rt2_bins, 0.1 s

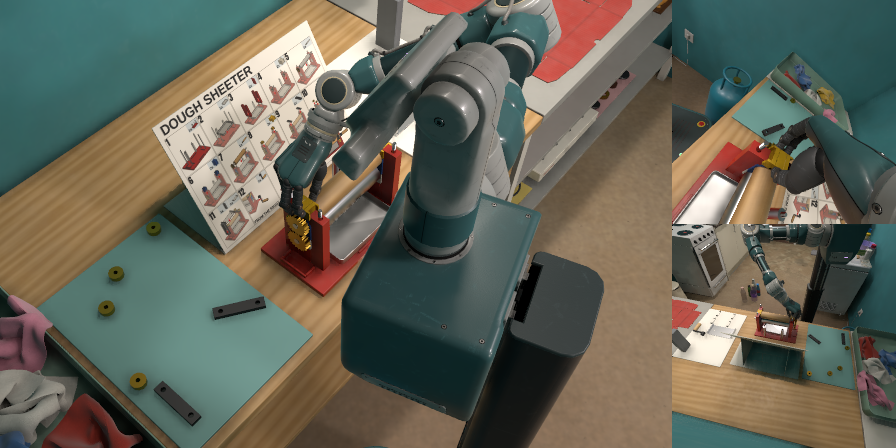R 354 -279 179, 1 6 -100, 27 96 6, 23, tips 15 27 124, 24 65 125, 6 65 125, -10 43 56, -22 42 51. Base. Camera -39 460 1220, 25 -55 -80, -91 -41 0

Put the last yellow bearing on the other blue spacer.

0 128 128 128 128 128 128 189 128 128 128 128 128 128 128 128 128 128 128 128 128 128 128 128 128 128
